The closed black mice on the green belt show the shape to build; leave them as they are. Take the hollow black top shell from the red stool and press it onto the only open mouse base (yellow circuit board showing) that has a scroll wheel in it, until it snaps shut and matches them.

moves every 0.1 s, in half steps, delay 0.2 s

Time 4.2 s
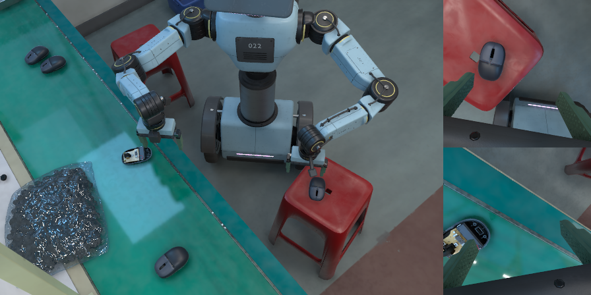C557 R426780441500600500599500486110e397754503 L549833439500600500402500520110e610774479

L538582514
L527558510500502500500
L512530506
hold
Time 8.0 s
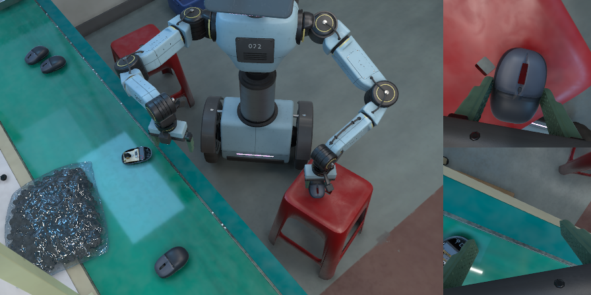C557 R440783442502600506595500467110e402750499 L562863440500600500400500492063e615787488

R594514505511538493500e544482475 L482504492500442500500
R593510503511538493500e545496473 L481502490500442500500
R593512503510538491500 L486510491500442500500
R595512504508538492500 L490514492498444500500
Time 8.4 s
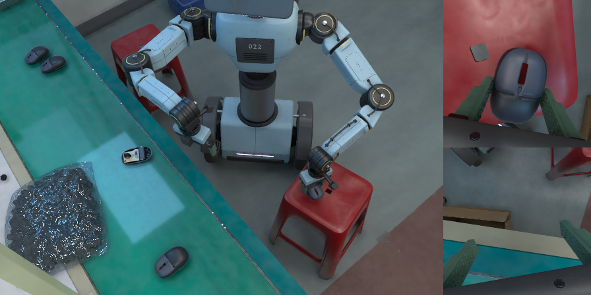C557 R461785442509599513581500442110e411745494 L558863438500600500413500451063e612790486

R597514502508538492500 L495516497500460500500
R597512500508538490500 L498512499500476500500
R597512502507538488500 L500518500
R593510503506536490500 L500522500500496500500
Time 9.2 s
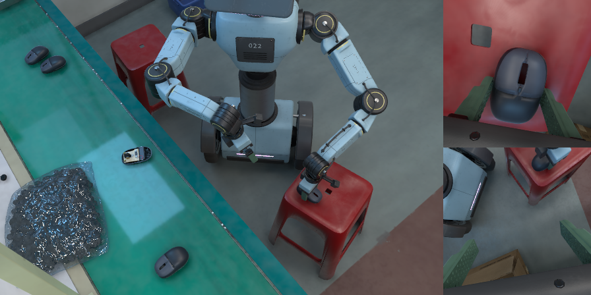C557 R497790442527595514544500410110e428749486 L556870437500600500433500425063e608794487

hold
hold
hold
R514520499501508496500 L500478502
R533542499503520493500 L502452501
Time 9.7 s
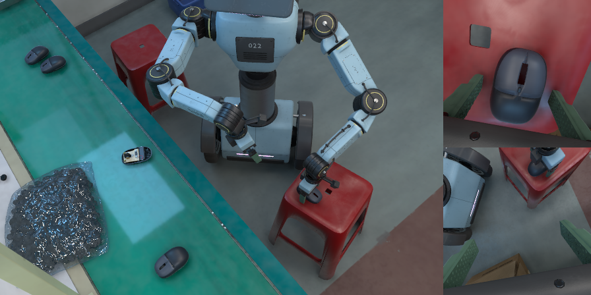C557 R499790443529595513541500409110e429749485 L556870437500600500433500426088e608794487

R551566498504532491500 L512422499
R563578498503540487500 L528408498
R569586498503544485500e514546497 L559420497
R571588498501544485500 L587444494
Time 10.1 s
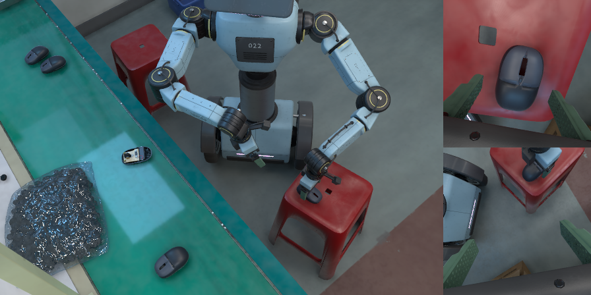C557 R505798442534593510529500404110e430754485 L557861437500600500433500426088e611791487

R571586498501544485500 L605462492
R569588498498546484500 L608470489e553464533
R569586496496546484500 L611474491e549464534
R569586496496544484500 L609474491
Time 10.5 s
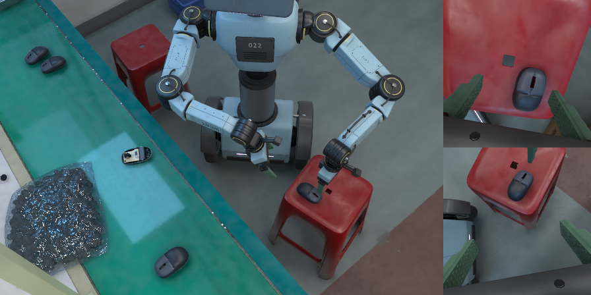C557 R522819441546589497492501400110e435768485 L576847436500600500433500426088e625780493

R568586494494546485500 L609472491
R568588492493546487500 L607474492
R566586493493546487500 L595478494
R562582494493544487500 L577482494
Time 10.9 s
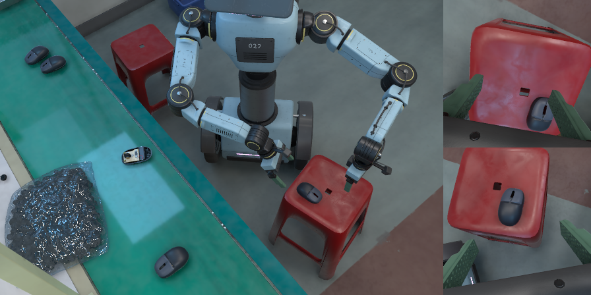C557 R535836440551584480464500407110e441776485 L597842433500600500433500426088e632776499

R551566496491534490500 L544490496
R536546498492524494500 L516496498
R518522496495514497500
hold
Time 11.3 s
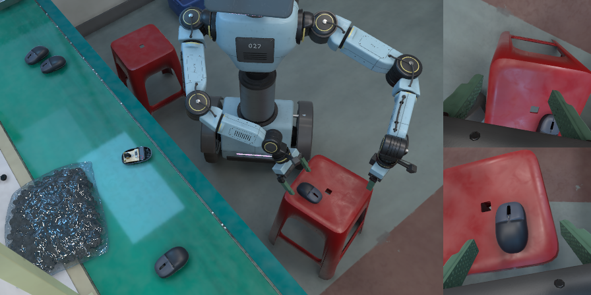C557 R548853439549578462438501422110e455789489 L613838432500600500433500426088e635773503

R500500498
hold
L500500500
hold
R508508500500500500486
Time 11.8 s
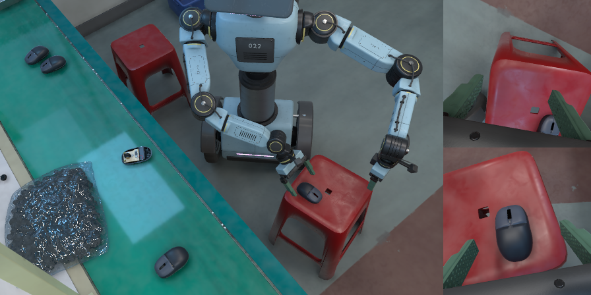C557 R550855439548577457433500426110e458792491 L613838432500600500433500426088e636773503

R522524499
R530538497500500500481
R525544494
R516540490
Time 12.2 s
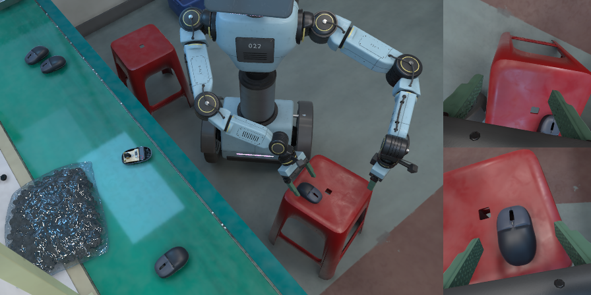C557 R553859439548577457433500426089e461793492 L613838432500600500433500426088e636773503

R510532491
R507522494
R503516497
R501510498
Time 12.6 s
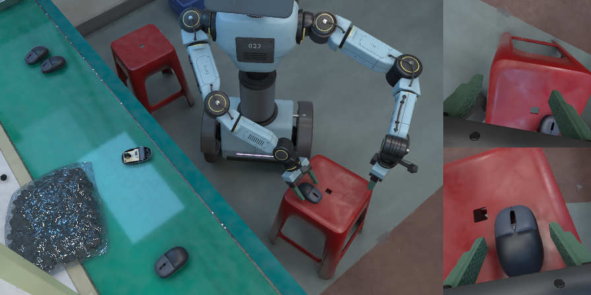C557 R556867437548577457433500426083e470796495 L613838432500600500433500426088e636773503

hold
hold
R500500500500500500460
R500500500500500500460
R500500500500500500460
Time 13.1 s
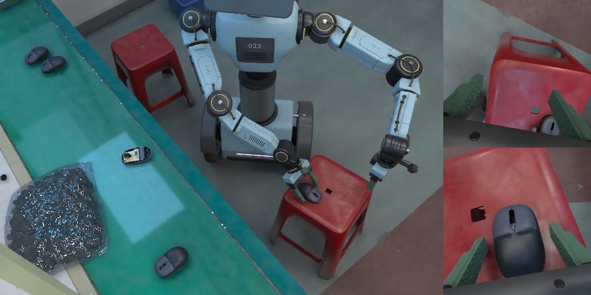C557 R557868436548577457433500426083e472797496 L613838432500600500433500426088e636773503

R500500500500500500460
R500500500500500500490
R500500500500500500490
R500496500500500500490
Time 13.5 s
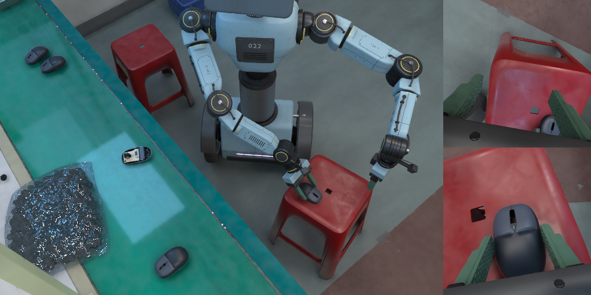C557 R557868436548577457433500426063e472797496 L613838432500600500433500426088e636773503

R500482500
R500466500
R500446500
R500436500e476466475
R500456500
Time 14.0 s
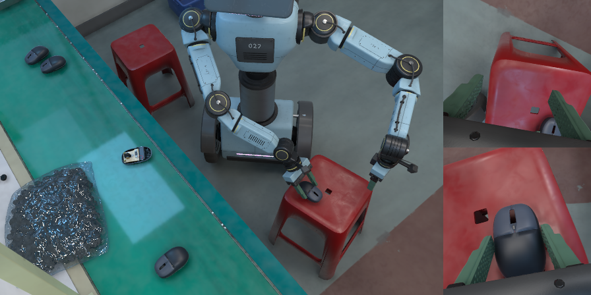C557 R557865436548577457433500426063e470796495 L613838432500600500433500426088e636773503

R498486500
hold
hold
R485474497500510500500
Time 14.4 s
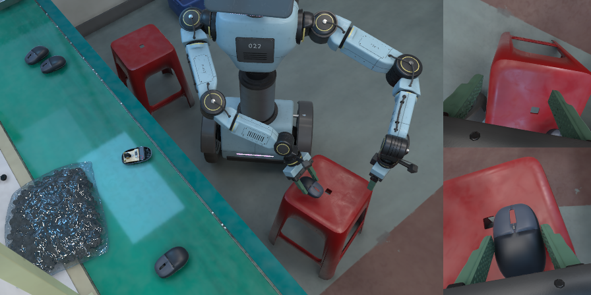C557 R556856437548577457433500426063e466791492 L613838432500600500433500426088e636773503

R466446494500520500500
R446420490500530500500
R436408490502536500500
R430400490502540500500
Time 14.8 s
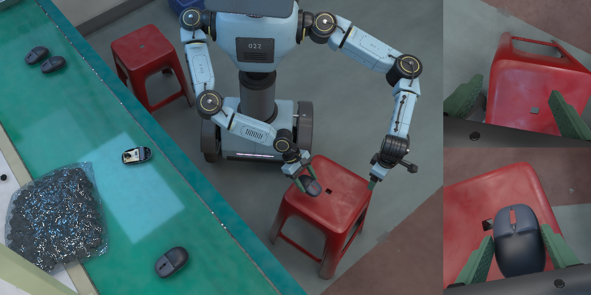C557 R553850436545577454428500431063e462789490 L613838432500600500433500426088e636773503

R430400490500542502500
R430400490500542502500e465448483
R428400490502540501500
R428400490502540501500
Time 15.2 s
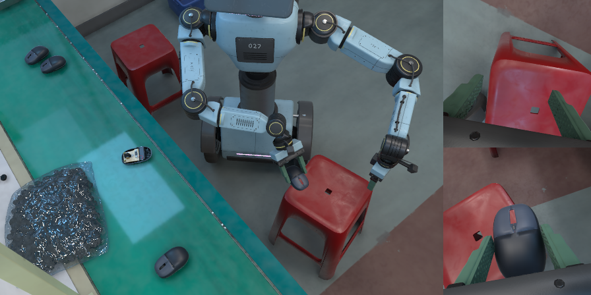C557 R539830434530577443412500453063e451782486 L613838432500600500433500426088e636773503

R428400492500540502500
R426400492500542502500
R420404492502542500500
R415410489502542500500
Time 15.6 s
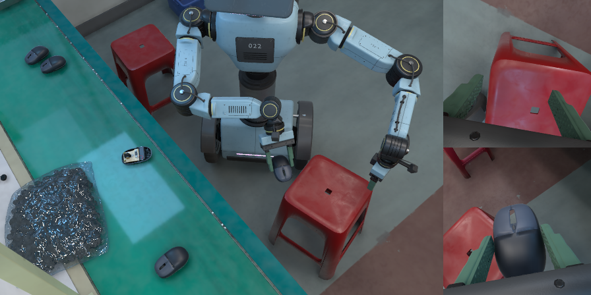C557 R524808433512577437402500481063e444771484 L613838432500600500433500426088e636773503

R407416489502540501500
R401426490502540501500e460438503
R393436492500542502500e449422510
R387448491500542502500e444420517
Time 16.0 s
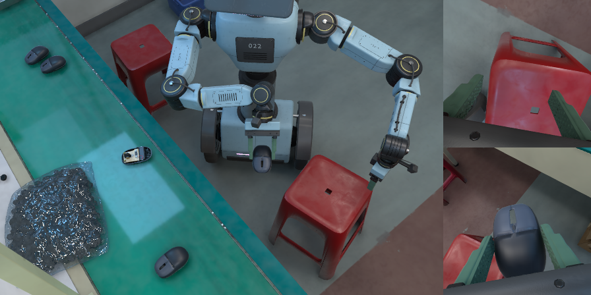C557 R506789431494577437401501511063e438761483 L613838432500600500433500426088e636773503

R383460490502540500500e441434522
R378470489502540500500e439442529
R375478492502540500500e441458528
R375492492502540500500e446468531 L500502500
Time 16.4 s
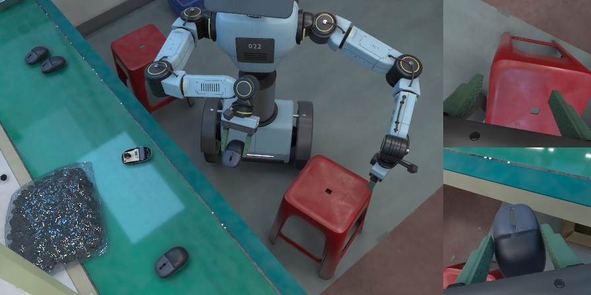C557 R479776429473578443410501543063e423742488 L613837432500600500433500426088e636773503

R375498492500540500500e450474530
R375502494500540502500
R377498494500542500500
R375500494500542500500
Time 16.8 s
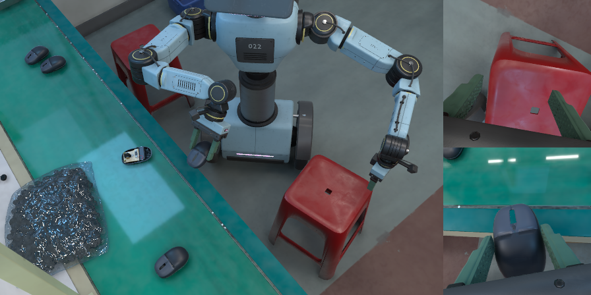C557 R455775428460578452424500565063e414738494 L613838432500600500433500426088e635773503

R380500495500538500500e469486524
R401500496500532500500e478480520
R427498496500526500500
R458500497
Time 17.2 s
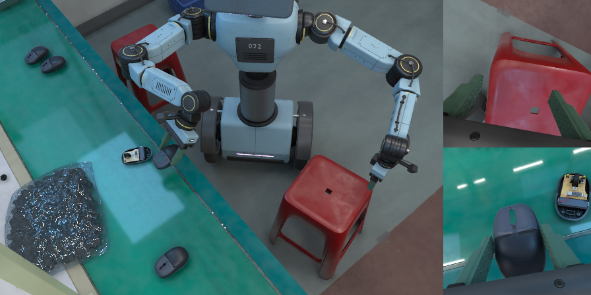C557 R429775427447578467447500585063e406737499 L613838432500600500433500426088e635773503

R481500498500504502500
hold
R501500498500500500500
hold
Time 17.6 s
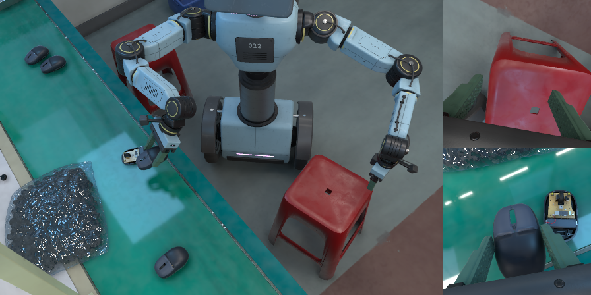C557 R418774427444578473457500590063e403736501 L613838432500600500433500426088e635773503

R500500500
R499500502500502500500
R483504514500506500500
R465510527500512500500
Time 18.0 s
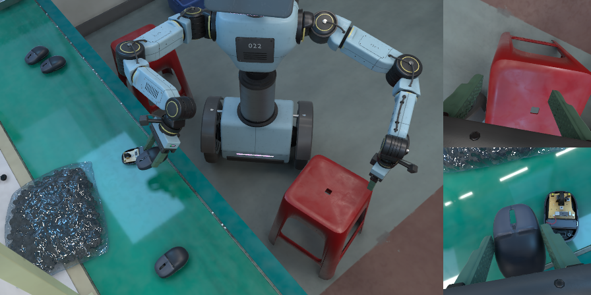C557 R418774427444578474457500590063e404736501 L613838432500600500433500426088e635773503

R451516536500516500500
R444518542500518500500e466498530
R441518545500520500500e465490535
R444518544500520500500e468498532
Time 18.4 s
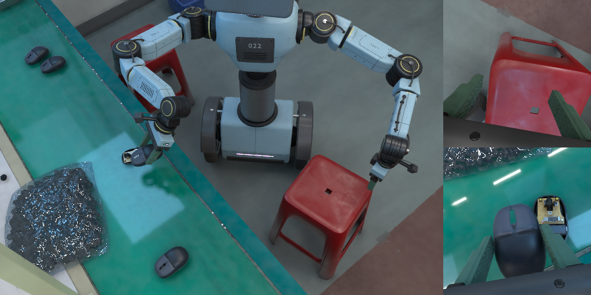C557 R410777433441578479466500594063e397737506 L613838432500600500433500426088e635773503

R460528532502518500500
R476538520502516500500
R490536509
R497530503
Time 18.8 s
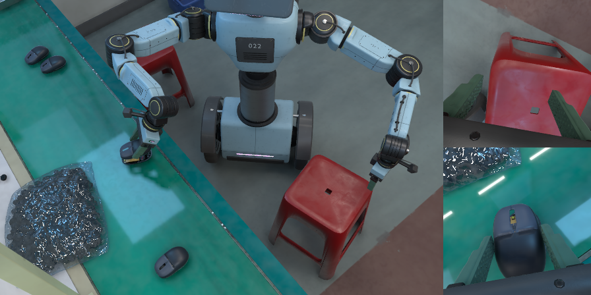C557 R400782441439578487479500598063e392739510 L613838432500600500433500426088e635773503

R500520500
R502512500
hold
hold
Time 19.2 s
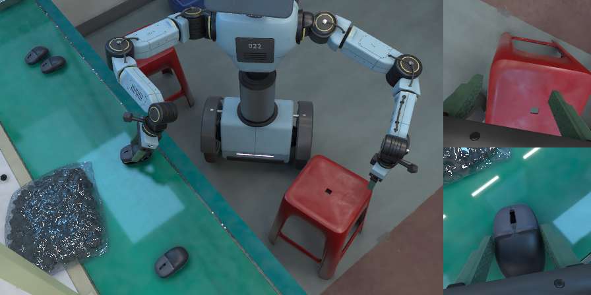C557 R399787441439578489482500598063e392741510 L613838432500600500433500426088e635773503

hold
R500502498
R500506498
R500508498
R500508498
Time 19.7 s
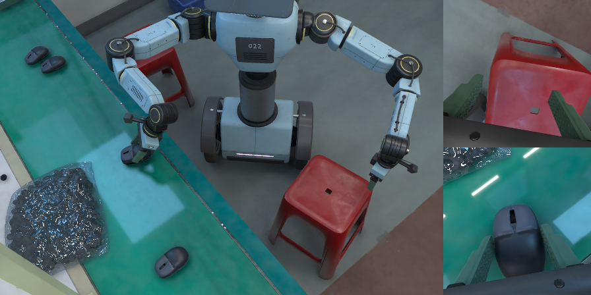C557 R399788441439578489482500598063e392741510 L613838432500600500433500426088e635773503

R500506500
R500506500
hold
R500502500
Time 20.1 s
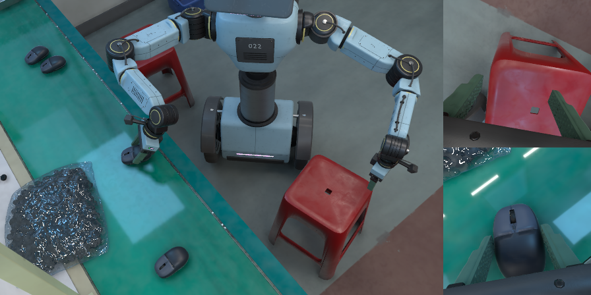C557 R399790441439578489482500598063e392742510 L613838432500600500433500426088e635773503

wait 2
R500504500
R500508500
R500514500
R500518500
R500522500
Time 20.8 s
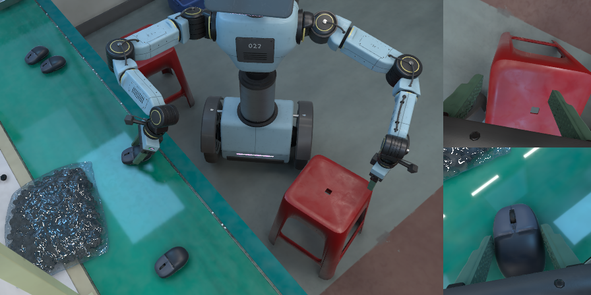C557 R399791441439578488482500598063e392742510 L613838432500600500433500426088e635773503

R500526500
hold
hold
R500516500
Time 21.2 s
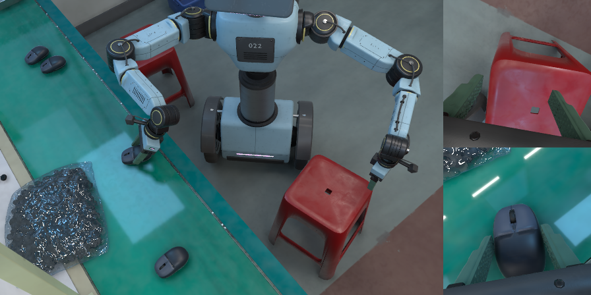C557 R399791441438577488482501598063e392742510 L614838432500600500433500426088e635773503

R500506500
R500496500
R500488500
hold
R500494500
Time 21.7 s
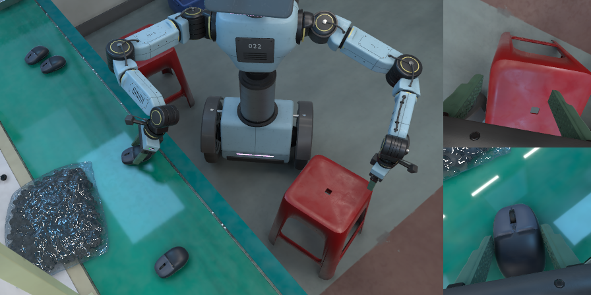C557 R399790441439578489482500598063e392742510 L613838432500600500433500426088e635773503

hold
hold
hold
R500504500
R500508500
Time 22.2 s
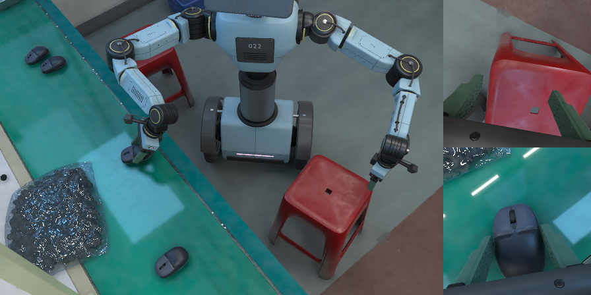C557 R399789441439578489482500598063e392742510 L613838432500600500433500426088e635773503

R500510500
R500508500500500500526
hold
R500502500
